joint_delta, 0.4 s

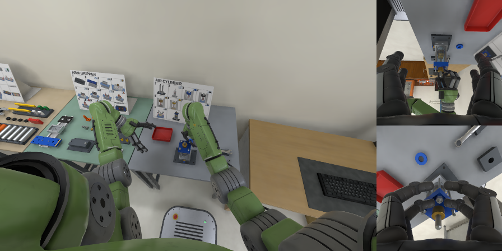R joints -31 9 41 58 128 137 -71, 496 47 149, 0 0 -100, -64 -77 0, 15, tips 18 -16 130, 18 15 130, -18 16 130, -18 -16 130. L joints 34 -11 75 35 142 165 -96, 449 281 201, 0 -65 -76, 100 0 0, 126, tips 18 74 147, 18 -74 147, -18 -74 147, -18 74 147. Torso joints 823. Base. Camera 106 13 840, 58 8 -81, 14 -99 0

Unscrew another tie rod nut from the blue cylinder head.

R501495465561470541814500t500500500i500500500m500500500r500500500 L500500500500500500500500 B500500500
